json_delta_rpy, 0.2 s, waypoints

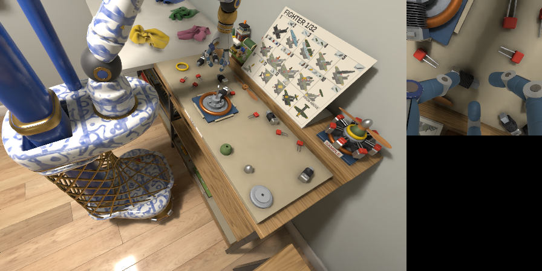R 520 31 957, -2 -2 -100, 0 100 -2, 43, tips 0 -29 146, 25 15 146, -26 15 146. Base. Camera 52 -597 1451, 35 49 -80, 88 -47 10

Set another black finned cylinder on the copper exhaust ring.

{"arm": {"position": {"x": 6.0, "y": 50.8, "z": -5.2}, "rotation": {"roll": 0.1, "pitch": 0.3, "yaw": -2.1}, "thumb": {"thumb_x": 0.0, "thumb_y": -0.1, "thumb_z": 0.0}, "index": {"index_x": -0.5, "index_y": -0.2, "index_z": 0.0}, "middle": {"middle_x": 0.2, "middle_y": -0.4, "middle_z": -0.1}}, "base": {"forward": 0.1, "left": 0.2, "turn_left": 0.0}}
